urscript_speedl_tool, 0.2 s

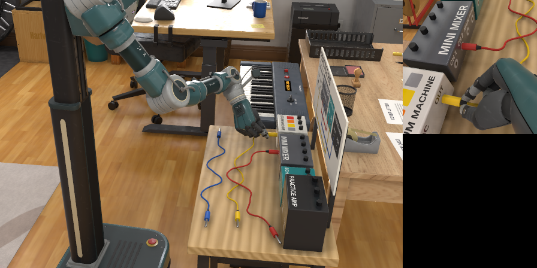R 228 797 1434, 67 74 7, -13 21 -97, 0, tips 14 38 124, 18 54 126, 7 45 63, -10 42 57, -22 42 51. Base. Camera 832, 1 49 87, 100 -2 0

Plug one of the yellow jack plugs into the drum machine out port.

speedl(in_tool([-0.004, -0.005, -0.007, 0.00, 0.00, 0.00]), a=5)
rq_move(254)
set_thumb([0.000, 0.000, 0.000])
set_index([0.000, 0.000, 0.000])
set_middle([0.000, 0.000, 0.000])
set_ring([0.000, 0.000, 0.000])
set_little([0.000, 0.000, 0.000])
set_base([0.000, 0.000, 0.00])
